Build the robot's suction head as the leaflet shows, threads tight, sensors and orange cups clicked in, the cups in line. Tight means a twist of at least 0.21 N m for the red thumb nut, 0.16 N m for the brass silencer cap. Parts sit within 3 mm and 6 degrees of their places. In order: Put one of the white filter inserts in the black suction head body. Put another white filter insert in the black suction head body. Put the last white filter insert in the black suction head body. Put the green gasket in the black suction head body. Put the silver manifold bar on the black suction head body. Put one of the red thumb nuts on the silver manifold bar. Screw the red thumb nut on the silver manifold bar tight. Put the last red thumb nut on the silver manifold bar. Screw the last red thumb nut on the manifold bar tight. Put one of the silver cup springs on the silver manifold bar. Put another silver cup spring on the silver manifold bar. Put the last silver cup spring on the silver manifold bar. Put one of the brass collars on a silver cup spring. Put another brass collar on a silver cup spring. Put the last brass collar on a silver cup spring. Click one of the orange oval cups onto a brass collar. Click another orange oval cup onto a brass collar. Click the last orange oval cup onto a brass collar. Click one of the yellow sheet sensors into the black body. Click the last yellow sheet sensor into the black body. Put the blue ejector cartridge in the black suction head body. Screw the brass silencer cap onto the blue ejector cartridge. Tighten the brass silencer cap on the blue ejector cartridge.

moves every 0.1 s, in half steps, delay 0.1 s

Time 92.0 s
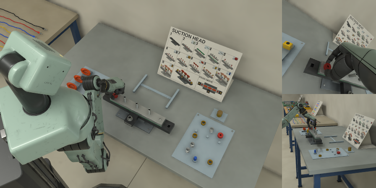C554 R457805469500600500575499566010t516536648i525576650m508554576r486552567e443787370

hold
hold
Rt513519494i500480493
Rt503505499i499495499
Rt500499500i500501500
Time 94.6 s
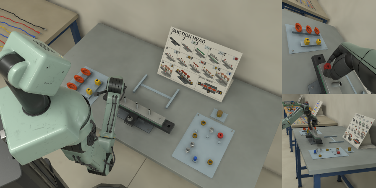C554 R456805469500600500486500599012t519534649i520579651m508552589r487549580e448788366

Rt504529489i505471489
Rm500500496r500500496
Rm500500496r500500497
Rm500500496r500500497
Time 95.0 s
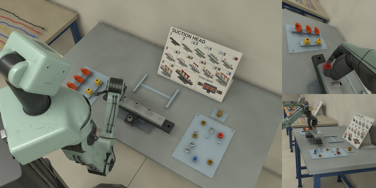C554 R457805469500600500486500599009t519536648i521577650m508552585r487549575e448788365

R500498500500506500500m500500496r500501497
R500498500500518500500
R500498500500530500500m500500496r500501497
R500498500500534500500
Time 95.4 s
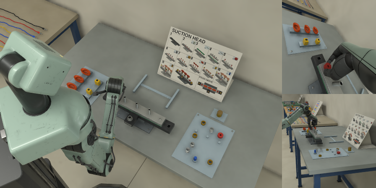C554 R456805469500600500496500600009t518536648i521577650m509552580r487550571e447788364

R500500500500534500500i504472489m500501497r500501497
R502498498500534500500
R502498498498536498500t511528491m500501499r500501498
R504498499498536498500
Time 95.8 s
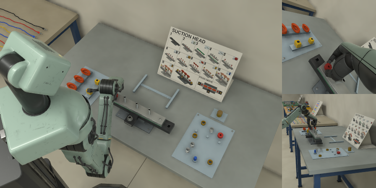C554 R456806469499600500518500598009t512536648i521577650m509553576r486551568e446788363

R506498497500536500500t515528490
R507498495500536500500t517529490i504474490
R503498494500530498500
hold
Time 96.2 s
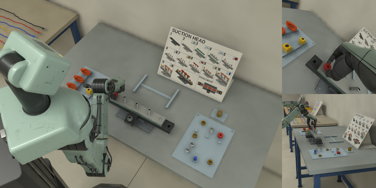C554 R457805469500600500543500590009t513537648i521576649m509554576r486551567e445788364

R494498499498504500500
hold
Rt515528490
R496496499t509516496i502485496
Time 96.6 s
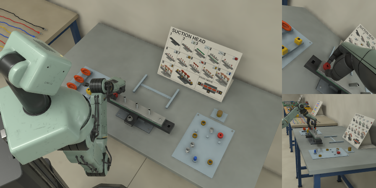C554 R457805469500600500548500587009t513537648i521576649m509554576r486551567e445788364

Rt501501500i500499500
Rt500499500i500501500
R496496499
Rt501500500
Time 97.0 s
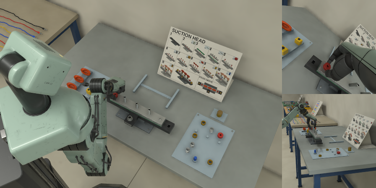C554 R457805469500600500549500587012t512535648i520579650m509554576r486551567e445788364

Rt501499500i500499500
Rt501496499i500503499
Rt504492500i499505499m500499506r500498505
R500490500t505494501i499506500m500498509r500497508
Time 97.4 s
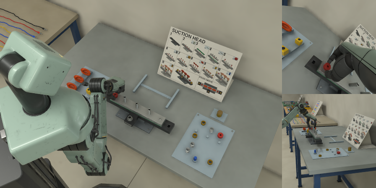C554 R456805469500600500549500587016t514532647i520581649m509554576r486551567e445788365

R500468500t504497501i499502500m500498509r500498509
R513448494500504500500t503498501i500502501m499500507r500499507
R541440483500508500500m499500503r500500504
R568446475500510500500m500501502r500500502
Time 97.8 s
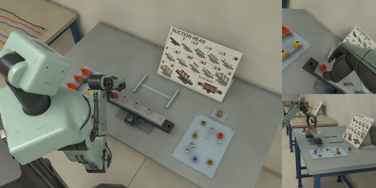C554 R459797468500600500550500586023t519527649i520586650m508551587r487548578e445788367

R587462465498512500500m500501502
R598480461498514500500r500500501
R602492459500514500500
R602498459500514498500
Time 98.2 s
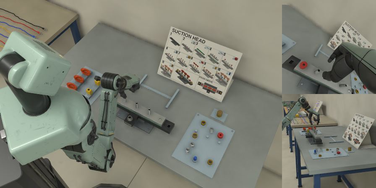C554 R478790461500600500558500581025t519526649i520587650m508552589r487548579e449787369

R602502459498514498500
R604506459498514498500
R604510459500514498500
R602514459500514498500
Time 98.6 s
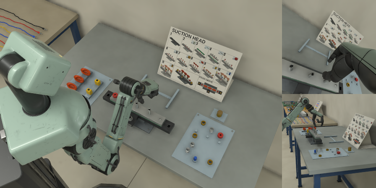C554 R504791451500600500568500574025t519526649i520587650m508552589r487548580e454787367

R602514459498514498500
R600516459498514498500
R600516461500514498500
R602518461500514498500
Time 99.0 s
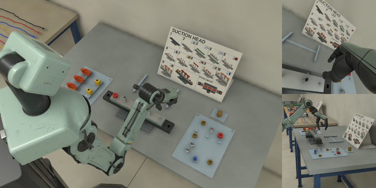C554 R524794443500600500574501567025t519526649i520587650m508552589r487548580e459787367

R602520461500514498500
R602522461500514498500
R600524461498514498500
R600524461498514498500
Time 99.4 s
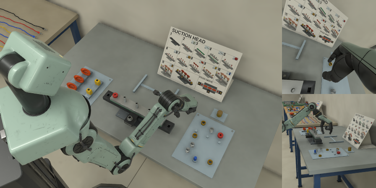C554 R547798434499600500580501559025t519526649i520587650m508552589r487548580e466785367

R600526461500514498500
R600528461500514498500
R600530461501514496500
R596530464501514496500
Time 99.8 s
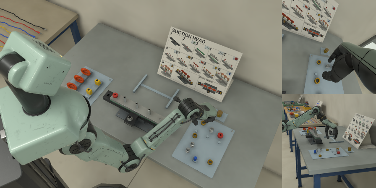C554 R569804425499600500586501551024t519526649i520587650m508552589r487548580e476782368

R589530468500514498500
R579530470498512498500
R566528477498510498500
R549522482501506496500
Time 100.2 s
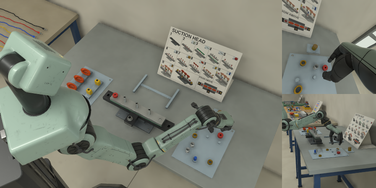C554 R588811418499600500591501542024t519526649i520587650m508552589r487548580e486778368

R534518488501504496500
R521512493
hold
hold
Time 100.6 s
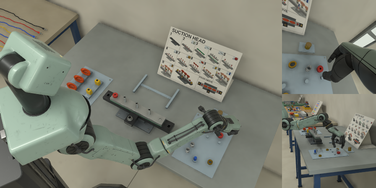C554 R595814415500600500592500540024t519526649i520587650m508552589r487548580e491776368

R500500502
hold
R497510504
R495528509
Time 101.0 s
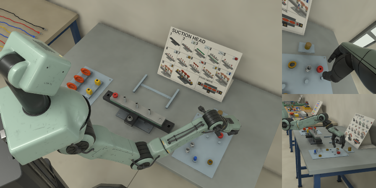C554 R595814416501600500592500540024t519526649i520587650m508552589r487548580e491776368

R494542511
R495544509
R497540506
R500530502
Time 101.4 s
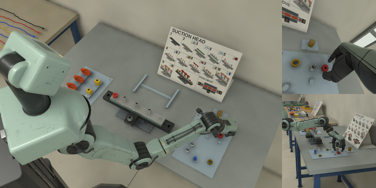C554 R594823418500600500592500540024t519526649i520587650m508552589r487548580e489777369

R500520500t500504500i500495500
R498512498t500506500i500493500
R500504500i500493500
Rt500505500i501493500
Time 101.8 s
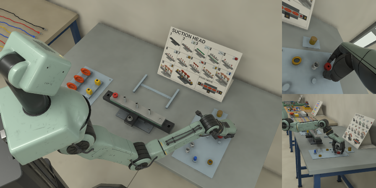C554 R594827418500600500592500540017t519531649i520582651m508552589r487548580e488777368

Rt500505500i501493500
Rt500501499i500497499
Rt501506498i501493498m500500499r500500499
Rt501512497i502488496m500500496r500500496
Rt501516496i502485495
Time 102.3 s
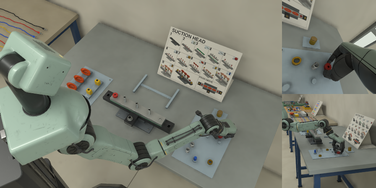C554 R594827418501600500592500540014t519532649i521577650m508553589r487548580e489777368

Rm500500496r500500496
Rt502516496i502486496m500500496r500500497
Rm500500496r500500497
Rm500500496r500501497
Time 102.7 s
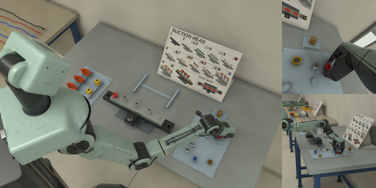C554 R594827418501600500592500540013t519533648i521576650m508553584r487548574e489777368

hold
Rm500500496r500501497
hold
Rm500501497r500501497
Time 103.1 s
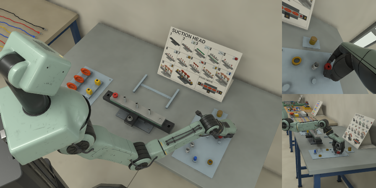C554 R594827418501600500592500540013t519533648i521576650m508553579r487550570e489777368

hold
R500498500
R500478500m500500499r500501499
R498454502500498500500
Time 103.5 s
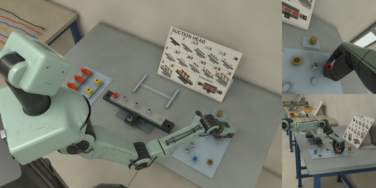C554 R594827418500600500592500540013t519533648i521576650m508554577r486550568e489777368

R481436506500486500500
R458428509500472502500
R436436512500464502500
R421448516500462502500
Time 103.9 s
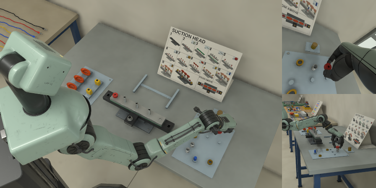C554 R589814419501600500587499549013t519533648i521576650m508554576r486551567e488778368

R411460518500462502500
R407466518500460502500
R405474520500460502500
R405478520499462504500
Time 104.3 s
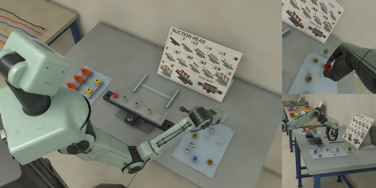C554 R571804422502600500569499572013t519533648i521576650m508554576r486551567e480782365

R403482519499462504500
R403486519499460504500
R400490521499460504500
R400492521500462502500
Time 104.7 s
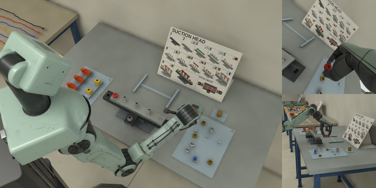C554 R547799427501600500542500591013t519533648i521576650m508554576r486551567e470785363

R403494519500462502500
R407498518499464504500
R419502515499468504500
R434504513499474504500
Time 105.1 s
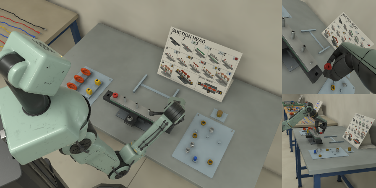C554 R528798430502600500519500598013t519533648i521576650m508554576r486551567e464787362

R450506509499482504500
R467506508502488502500
R481504506
R494504501500498502500
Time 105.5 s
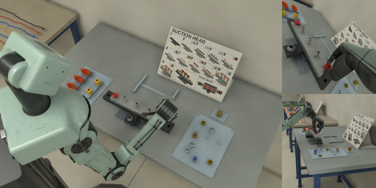C554 R517799432501600500504500600013t519533648i521576650m508554576r486551567e460787361

hold
hold
R500508498t503516496
R498516498
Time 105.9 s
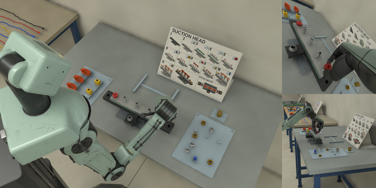C554 R516800433500600500503500600013t519533648i521576650m508554576r486551567e460787360

R498518498
R500516500
R500514500
R500512500500504500500
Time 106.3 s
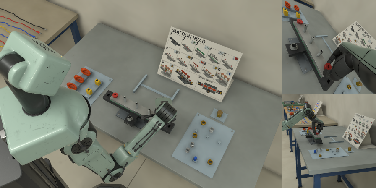C554 R516803432500600500503500600013t520533648i521576650m508554576r486551567e458788359

R500506500500526500500
R498502500500550500500
R498500500500560498500
R498500500500560498500
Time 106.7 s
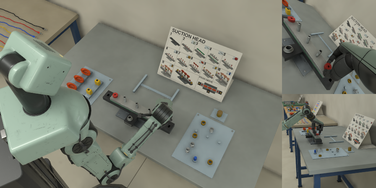C554 R516805432500600500523501597013t520534648i521577650m508554576r486551567e454789357

R498500500500560498500
R500500500500556498500
R500500498500534500500
R498500500500512500500
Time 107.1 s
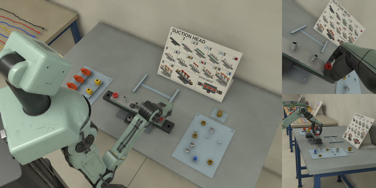C554 R516805432500600500563500578012t519534648i521577650m508554576r486551567e447789353

hold
Rt503512497i502487497
Rt502510498i501490498
R500498500t500503499i500496499
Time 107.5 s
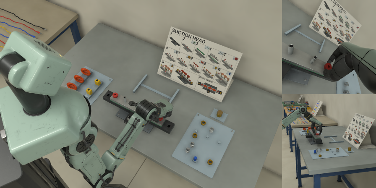C554 R516805432500600500567500575013t519534648i521577650m508554576r486551567e447789353

Rt500499500i500500499
hold
Ri500501500
Rt500499500
R503500496t500497500i500502500
R517502482t500495500i499504500
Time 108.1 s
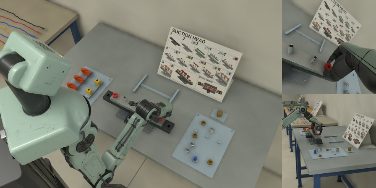C554 R516805432500600500566500575016t519532648i520580650m508554576r486551567e447789353

R532504472t500497500
R541502493t500499500m500499505r500498504
R538500521i500501500m500498508r500497507
R510500528m500498509r500497508
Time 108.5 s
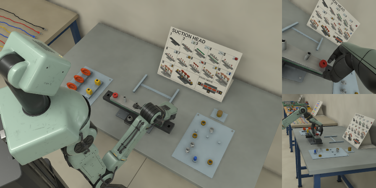C554 R522805429500600500566500575021t519528648i520583650m508553577r487551568e449789354

R481500518m500498505r500499507
R468498510m500500503r500500505
R466498510t505500501m500501502
R473498521t507502501
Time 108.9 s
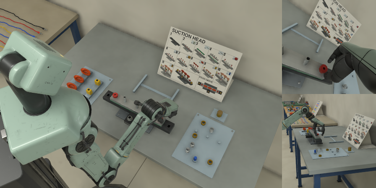C554 R520805433500600499566500575022t514526648i520584650m508551586r487548579e449789355

R482500532t508504500m500501502
R487502537t508507500
R484500528t506510499
R462498485t502509499
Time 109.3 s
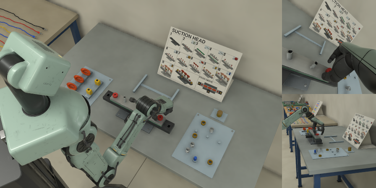C554 R516805438500600499566500575026t521523650i520584650m508552588r487548579e450789356

R445500442t498501499m500500501
R469500447t497498500
R509498475t497497500
R533500492r500500501
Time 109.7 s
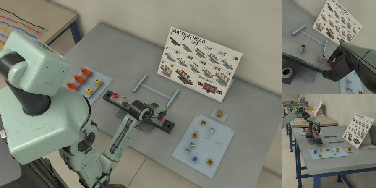C554 R508805431501600500567499575019t521530649i520584650m508552589r487548579e443789348

R540502491
R534502474
R519500462i498497499
R511500461i499494499
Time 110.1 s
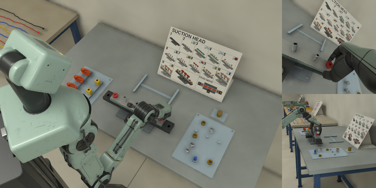C554 R514805430500600500566500575023t520528649i520589651m508552589r487548580e445789350

R514500474i500492499
R536500519i500492499
R557500558i500498500
R534502551i500501500m499501501
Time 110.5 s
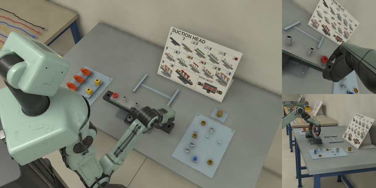C554 R521805428500600500566500575020t520528649i520582650m508552589r487548580e450789355

R493500525
R466498510
R462498509t503501500i500501500
R471498520t507502500
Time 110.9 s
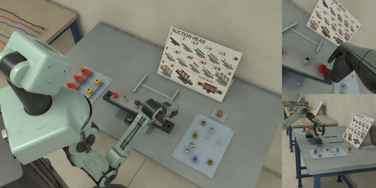C554 R521805433500600499566501575022t514527648i520583650m508553590r487548580e450789355

R481500534t507504500
R489502537t507506500
R486500526t505509499
R462498483t502509499
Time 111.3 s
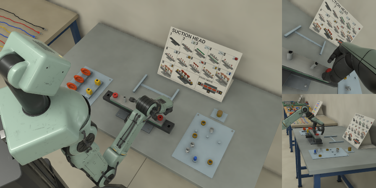C554 R515805439500600499566500575023t522526649i520584650m508553590r487548580e450789356

R443500442t499502500
R469500447t497498500
R509500475
R533502492
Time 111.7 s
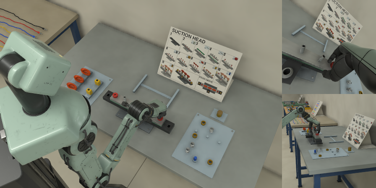C554 R508805431501600500567499575019t521530649i520584650m508553590r487548580e443789348

R540502491i498500500
R534502474
R521500462
R511500461i499494499
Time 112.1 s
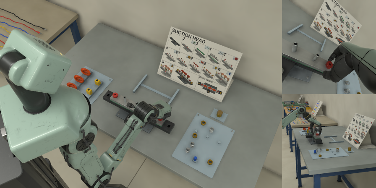C554 R514805430500600500566500575023t520529648i520589651m507553590r487548580e444789350

R514500474i500492499
R536500519i500493499
R557500558i500498500
R532502551i500501500
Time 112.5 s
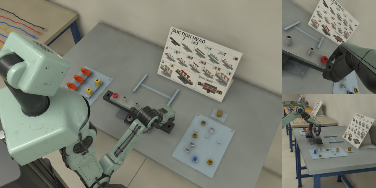C554 R519805426500600500566500575020t520528648i520583650m508553590r487548580e446789351

R493500525
R468498510
R462498509
R471498520t507501501
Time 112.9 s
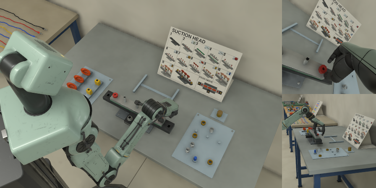C554 R521805433500600499566500575022t514527648i520584650m508553590r487548580e450789355

R482502532t508503501
R487502537t508506500
R484500526t505510499
R462498483t502509499
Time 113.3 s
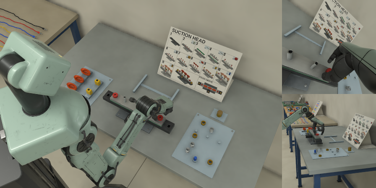C554 R516805439500600499566500575026t521524650i520584650m508553590r487548580e450789356

R445500442t498501500
R471500448t497498500
R509500475
R531502492
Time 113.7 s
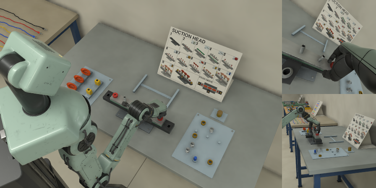C554 R508805431501600500566499575019t521530649i520584650m508553590r487548580e443789348

R540502491
R533500476
R521500462i498497500
R512500459i498494499
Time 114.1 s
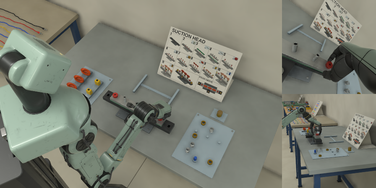C554 R514805430500600500566500575023t520529649i520589650m507553590r487548580e445789350

R510500471i499492499
R520500503i500493499
R529502528i500497500
R521502525i500501500
